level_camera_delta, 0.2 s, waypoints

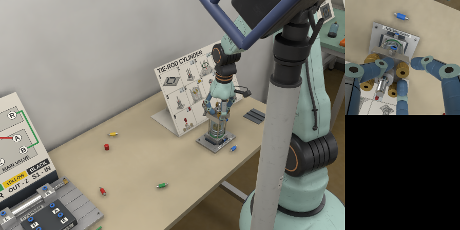R 176 755 995, 0 100 0, -83 0 -55, 33, tips 0 -23 146, 20 11 146, -25 14 147. Base. Camera 916, 0 61 79, 100 0 0

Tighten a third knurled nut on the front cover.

R499500501500489500479t500511500i490495500m510495501 B500500500
